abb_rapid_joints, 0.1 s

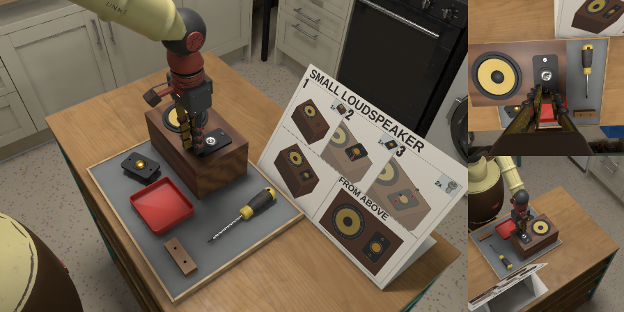R joints 15 6 32 94 0 48 -1, 549 -134 155, 0 0 -100, -24 -97 0, 18. Torso joints 255. Camera 120 -608 803, 52 43 -74, 64 -77 0
MoveAbsJ [14.6,6.1,32.0,93.6,-0.1,48.0,-0.7], vmax, fine, tool0;
g_MoveTo 18.2;
Set_torso [255.0];

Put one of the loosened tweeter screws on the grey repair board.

g_MoveTo 0.2;
